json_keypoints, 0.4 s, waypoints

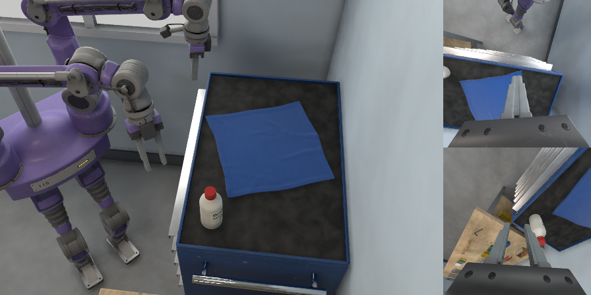R 453 155 202, 29 -5 -96, 19 98 0, 32. L 264 415 210, -4 -7 -100, -86 51 0, 0. Camera 1086 -127 1134, -48 38 -79, 62 78 0
{"right": {"points": [417.7, 161.6, 316.5, 447.7, 130.1, 201.8, 457.4, 180.7, 202.0]}, "left": {"points": [269.2, 423.5, 329.7, 255.3, 419.7, 210.1, 272.6, 409.6, 210.1]}}

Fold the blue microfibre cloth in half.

{"right": {"points": [422.6, 215.6, 276.0, 463.5, 177.9, 166.7, 477.0, 227.6, 166.7]}, "left": {"points": [269.0, 445.5, 291.5, 257.6, 432.9, 172.2, 277.5, 431.1, 172.2]}}
